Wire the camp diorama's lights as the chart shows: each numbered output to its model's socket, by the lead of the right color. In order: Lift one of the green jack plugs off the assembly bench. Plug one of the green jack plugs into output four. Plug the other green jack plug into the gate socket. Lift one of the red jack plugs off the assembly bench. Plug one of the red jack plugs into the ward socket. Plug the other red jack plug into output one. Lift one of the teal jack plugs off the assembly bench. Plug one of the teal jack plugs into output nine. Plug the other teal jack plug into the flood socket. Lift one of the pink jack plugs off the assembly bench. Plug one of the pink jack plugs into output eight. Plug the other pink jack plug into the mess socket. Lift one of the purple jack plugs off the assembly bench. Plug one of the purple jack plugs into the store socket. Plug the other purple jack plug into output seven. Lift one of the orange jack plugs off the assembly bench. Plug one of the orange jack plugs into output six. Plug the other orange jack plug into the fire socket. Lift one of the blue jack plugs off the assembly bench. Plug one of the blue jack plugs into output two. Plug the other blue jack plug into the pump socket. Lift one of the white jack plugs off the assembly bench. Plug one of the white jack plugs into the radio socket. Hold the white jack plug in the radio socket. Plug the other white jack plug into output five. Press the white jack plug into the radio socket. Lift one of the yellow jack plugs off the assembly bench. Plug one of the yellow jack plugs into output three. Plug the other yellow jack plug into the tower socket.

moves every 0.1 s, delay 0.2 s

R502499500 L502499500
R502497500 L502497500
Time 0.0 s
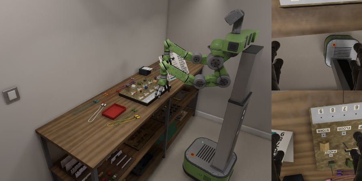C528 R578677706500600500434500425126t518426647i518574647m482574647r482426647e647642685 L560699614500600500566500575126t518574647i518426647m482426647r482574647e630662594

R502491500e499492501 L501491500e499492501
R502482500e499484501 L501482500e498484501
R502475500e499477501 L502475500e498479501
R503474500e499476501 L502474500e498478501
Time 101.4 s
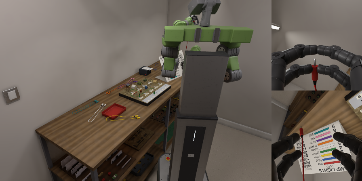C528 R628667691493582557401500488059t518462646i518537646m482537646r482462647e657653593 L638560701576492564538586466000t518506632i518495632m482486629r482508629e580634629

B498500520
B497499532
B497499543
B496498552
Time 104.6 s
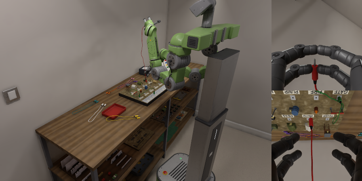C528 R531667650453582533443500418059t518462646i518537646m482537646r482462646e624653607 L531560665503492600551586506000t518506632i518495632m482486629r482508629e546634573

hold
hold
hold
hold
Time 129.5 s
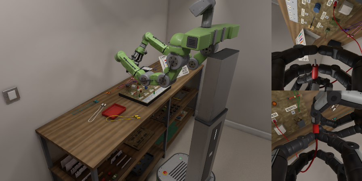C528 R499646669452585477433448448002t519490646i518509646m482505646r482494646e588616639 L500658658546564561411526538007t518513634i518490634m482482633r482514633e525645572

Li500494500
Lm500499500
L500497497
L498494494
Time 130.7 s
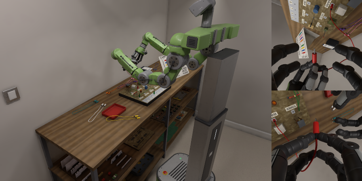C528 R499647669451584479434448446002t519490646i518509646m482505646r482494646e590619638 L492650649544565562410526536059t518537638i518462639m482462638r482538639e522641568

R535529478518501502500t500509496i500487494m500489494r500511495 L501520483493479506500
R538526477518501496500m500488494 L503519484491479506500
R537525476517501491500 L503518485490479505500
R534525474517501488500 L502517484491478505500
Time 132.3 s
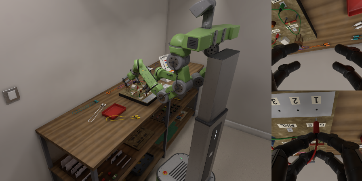C528 R523700626455582535439501420002t519491647i518509647m482505646r482493646e627661601 L488675619468582548417500444059t518537638i518462639m482462638r482538639e555666545

R502501499
R501499500500500501500
Rt500505498
hold
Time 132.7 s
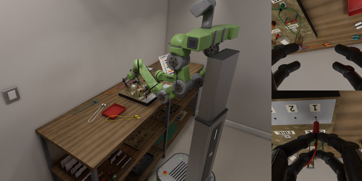C528 R524705625455582535440500420002t519491647i518509647m482505646r482493646e628662601 L488674619468582548417500444059t518537638i518462639m482462638r482538639e556666545

hold
L501499499
hold
hold
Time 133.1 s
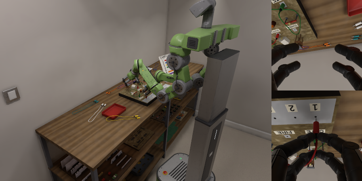C528 R523705626454582534440500420002t519491647i518509647m482505646r482493646e628662601 L488675619468582548417500444059t518537638i518462639m482462638r482538639e555666545

hold
hold
R502502500501499501500
R502504500503497502500
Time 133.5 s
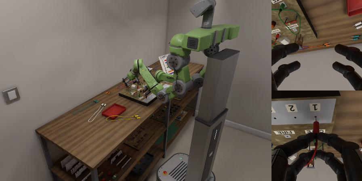C528 R523705626454582535440500420002t519491647i518509647m482505646r482493646e628662601 L488674618468582548417500444059t518537638i518462639m482462638r482538639e555666545

R501505500
R499505501
R499505501
R500505500
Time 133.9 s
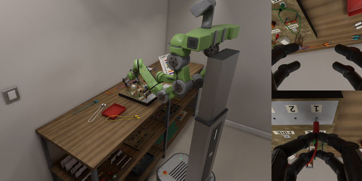C528 R524706626452580535442501419002t519491647i518509647m482505646r482493646e630663601 L488674619468582548417500444059t518537638i518462639m482462638r482538639e555666545

hold
Ri500492497m500494497r500506498
Rt500506498i500491497m500493497r500507497
Rt500507497i500490496m500491496r500509496
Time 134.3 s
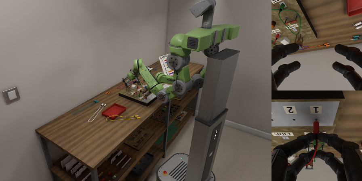C528 R523708626452580535442501419002t519491647i518509646m482505646r482493646e630664601 L488674618468582548417500444059t518537638i518462639m482462638r482538639e555666545

Rt500509496i500488495m500489495r500511495
R502503499i500486494m500488494r500512494
R502505499t500510496
R502508499m500488494
R502508499
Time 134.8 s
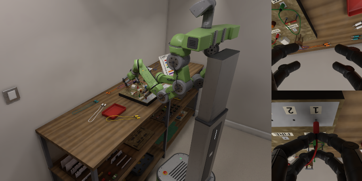C528 R523708626452580535442501419001t518491646i518508647m482505646r482494646e630664601 L488674619468582548417500444059t518537638i518462639m482462638r482538639e555666545

R502509499
R502510500
R502510500
hold
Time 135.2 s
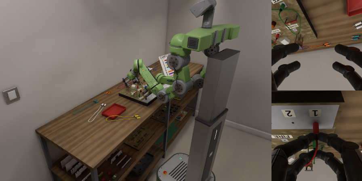C528 R523710626452580535442501419001t518491646i518508646m482505646r482494646e630664601 L488674618468582548417500444059t518537638i518462639m482462638r482538639e555666545

hold
R501503500t500505498i500491496m500493497r500507497
R502501500t500485502i500512501m500515502r500486502
R503499499t500464502i500535502m500539503r500464503
R504496498t500459500i500539501m500545500r500457501
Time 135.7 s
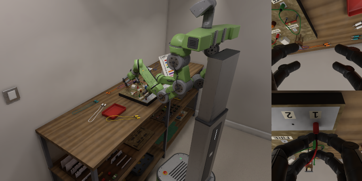C528 R523711626452580535442501419002t518491647i518508646m482505646r482493646e630664601 L488674618468582548417500444059t518537638i518462639m482462638r482538639e555666545

R506491496t500470498i500536499m500536499r500464499
R510491493i500520498
R513490491
R514489490
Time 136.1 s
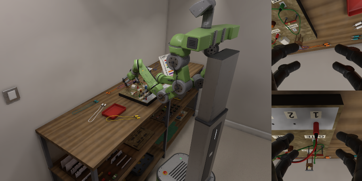C528 R525709625452580535442501419081t518450647i518547648m482548647r482452648e631664601 L487674619468582548417500444059t518537638i518462639m482462638r482538639e555666545

R514487490
R514483490
R512472492
R510462497499500500500
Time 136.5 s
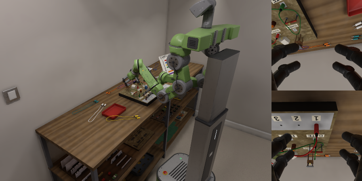C528 R531703620452580535442501419089t518448646i518553647m482552647r482447647e636663601 L488674619468582548417500444059t518537638i518462639m482462638r482538639e555666545

R509462510496499498500
R509469524492497497500
R511480539490495498500
R514488548491494499500
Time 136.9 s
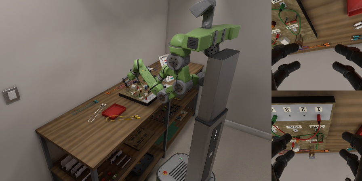C528 R535689622453582531443498418089t518448646i518553647m482552647r482447647e639659601 L488674618468582548417500444059t518537638i518462639m482462638r482538639e555666545

R519489548496496500500
R523486545502498501500
R527484542507502500500
R528482540509506500500
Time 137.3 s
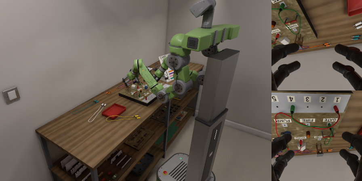C528 R541683641451585519449490415089t518448646i518553647m482552647r482447647e638657602 L488675619468582548417500444059t518537638i518462639m482462638r482538639e555666545

R527482541508508500500
R523483540505507500500
R514489526503505500500
hold
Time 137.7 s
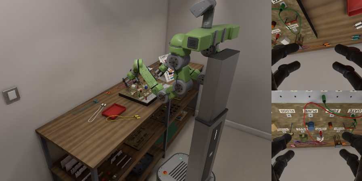C528 R552676660453582531443498418089t518448646i518553647m482552647r482447647e640656601 L488674618468582548417500444059t518537638i518462639m482462638r482538639e555666545

hold
hold
hold
hold
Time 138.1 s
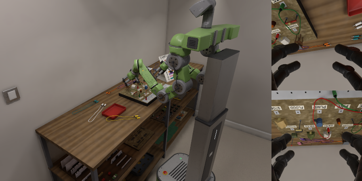C528 R554674664454582534441500420089t518448646i518553647m482552647r482447647e639656602 L488674619468582548417500444059t518537638i518462639m482462638r482538639e555666545

hold
hold
hold
B499501498
B497505490
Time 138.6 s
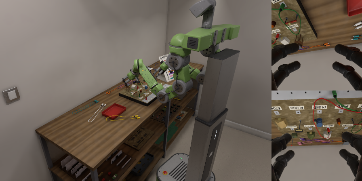C528 R554674664454582534441500420089t518448646i518553647m482552647r482447647e639656602 L488674619468582548417500444059t518537638i518462639m482462638r482538639e555666545

B495511479
L501499497500500500500 B492516468
R499499496 B489521459
B487526450
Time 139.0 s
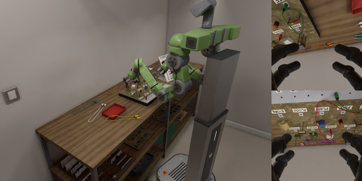C528 R559674664455582536437500422089t518448646i518553647m482552647r482447647e640656599 L490674622470582549415500448059t518537638i518462639m482462638r482538639e554666545

B485531440
B484535433
B483537428
B482539424
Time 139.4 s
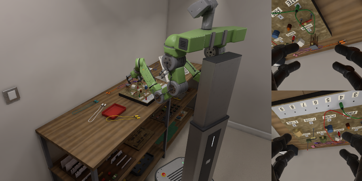C528 R572674659462582543426500433089t518448646i518553647m482552647r482447647e642656584 L498674628478582553407500462059t518537638i518462639m482462638r482538639e550666543

L499500500 B481541421
B481542421
B481541421
B482540423
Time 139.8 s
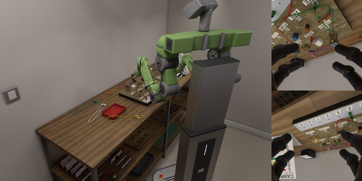C528 R590674650472582550412500452089t518448646i518553647m482552647r482447647e641656561 L510674637491582556401500484059t518537638i518462639m482462638r482538639e542666542

B482538427
B483535432
B485531438
B487527447
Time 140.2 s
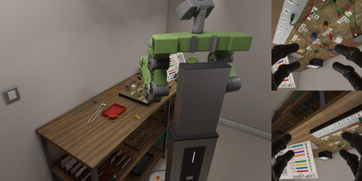C528 R603674639483582555404500470089t518448646i518553647m482552647r482447647e635656538 L522674641502582557400500504059t518537638i518462639m482462638r482538639e533666543

B489523456
B491518466
B494512476
B497506487
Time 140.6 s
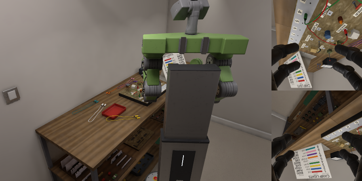C528 R613674627493582557401500488089t518448646i518553647m482552647r482447647e627656523 L534674644513582556402500522059t518537638i518462639m482462638r482538639e528666544

hold
hold
hold
hold
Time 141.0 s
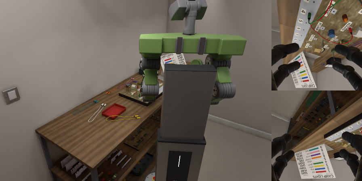C528 R614674624495582557400500491089t518448646i518553647m482552647r482447647e624656519 L536674644514582555403500525059t518537638i518462639m482462638r482538639e526666545

hold
hold
hold
hold
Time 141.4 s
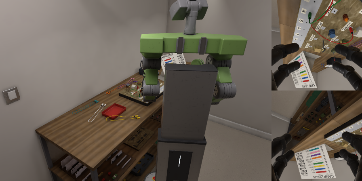C528 R615674625495582557400500491089t518448646i518553647m482552647r482447647e625656519 L537674644514582555403500525059t518537638i518462639m482462638r482538639e526666545

hold
Re500496498 L480499507499501501500t500499499m500501500e495493506
L459498513499502503500i500501498m500501499r500499498e490490515
L449497514499502503500e487491520
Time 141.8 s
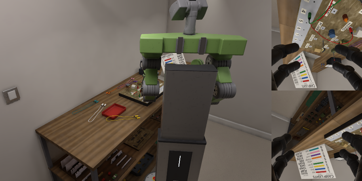C528 R615674625495582557400500491089t518448646i518553647m482552647r482447647e624656520 L536675645514582555403500526059t518537638i518462639m482462638r482538639e526666545

L448499511498502503500e485494520
L448498509498502503500
L448498506498502503500
L449498503498502504500
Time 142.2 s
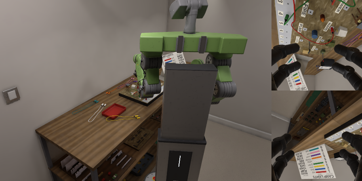C528 R615674625495582557400500491089t518448646i518553647m482552647r482447647e625655519 L514674650513584552404497529057t518536637i518463637m482463638r482537637e521662552

L449498500498502504500
L449499498498502504500
L448500495497502503500
L448500493496501503500
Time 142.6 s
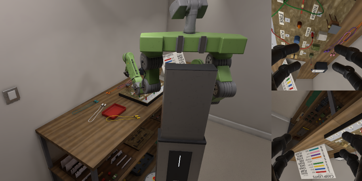C528 R615674625495582557400500491089t518448646i518553647m482552647r482447647e625655519 L491674652511586549406494533057t518536637i518463637m482463638r482537637e513658559

L449500491496501503500
L451499489497502502500
L451498488497502502500
L451497485496502502500
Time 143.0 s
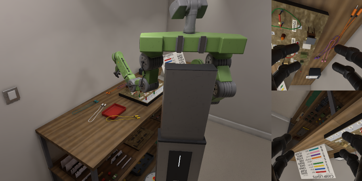C528 R614674625495582557400500491089t518448646i518553647m482552647r482447647e625655519 L469674649510589544407493536057t518536637i518463637m482463638r482537637e502653563

L451495483496502501500
L451494482497502501500
L452493480497503500500
L454490477497503500500
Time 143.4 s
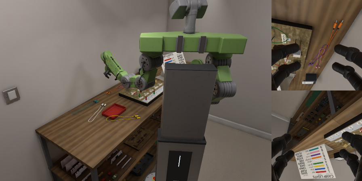C528 R614674625495582557400500491089t518448646i518553647m482552647r482447647e625655519 L447673642511592539409494540057t518536637i518463637m482463638r482537637e491647566

L456488475498503499500
L459487473499502499500
L460484471500502499500
L462481469500503498500
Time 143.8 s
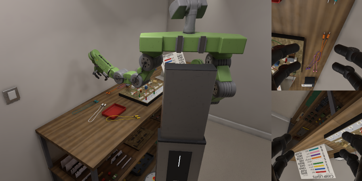C528 R614674625495582557400500491089t518448646i518553647m482552647r482447647e625655519 L427670633515593535411497545057t518536637i518463637m482463638r482537637e477637566

L466481469500503498500
L480487480
hold
hold
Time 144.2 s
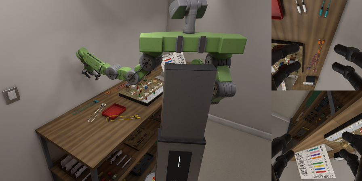C528 R614674624495582557400500491089t518448646i518553647m482552647r482447647e625655519 L411663620519592534413500548057t518536637i518463637m482463638r482537637e465627562

hold
hold
hold
L501499498
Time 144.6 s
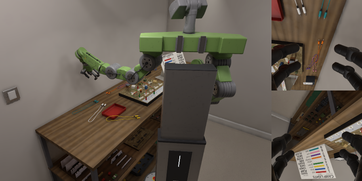C528 R615674625495582557400500491089t518448646i518553647m482552647r482447647e625655519 L411662620518592534412500548057t518536637i518463637m482463638r482537637e464625562

hold
L502498499
hold
hold
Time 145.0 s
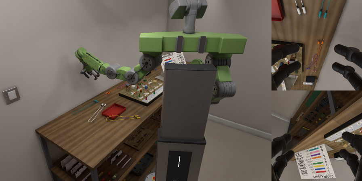C528 R614674624495582557400500491089t518448646i518553647m482552647r482447647e625655519 L411663620518592534412500548057t518536637i518463637m482463638r482537637e464626562

Re500499501 L501500499e498504501
R501502499 L501502499e499506501
R501508498e500509501 L501507499e499509500
R501513498e500515501 L501512499e500513500
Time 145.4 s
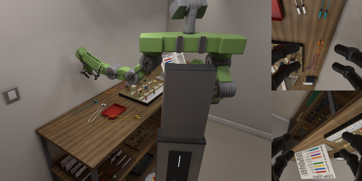C528 R614674625495582557400500491089t518448646i518553647m482552647r482447647e625655519 L411663620518592534412500548057t518536637i518463637m482463638r482537637e464626562

R501519499e500520501 L502518499e499520500
R501523499e500524501 L501522499e499524500
R501527499e500526500 L501527499e499526500
R501529499e500525499 L501528498e500527499
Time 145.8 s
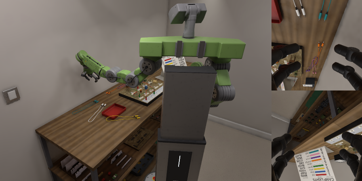C528 R614681625495582557400500491089t518448646i518553647m482552647r482447647e625660519 L411670620518592534412500548057t518536637i518463637m482463638r482537637e464632562

R501527499e500524499 L501526498e500526499
R501523499e500523500 L501522498e499523500
R501521499e500523501 L501520499e499521500
R501521499e500523501 L502520499e499522500
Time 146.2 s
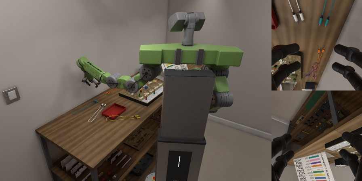C528 R614694625495582557400500491089t518448646i518553647m482552647r482447647e625671518 L411682620518592534412500548057t518536637i518463637m482463638r482537637e464644562

R501522499e500523500 L502522499e499523500
R501522499e500522500 L501522499e499523500
R501521499e500522501 L501520499e499521500
R501521499e500522500 L501519499e499521500
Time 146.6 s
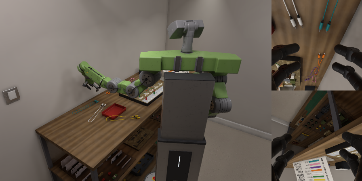C528 R615703625495582557400500491089t518448646i518553647m482552647r482447647e625681518 L411692620518592534412500548057t518536637i518463637m482463638r482537637e464654562

R501521498e500522500 L501520499e499522500
R501521498e500522500 L501521499e499522500
R500521499e500522501 L501521499e499521500
R500521500e500521501 L501520498e499521500
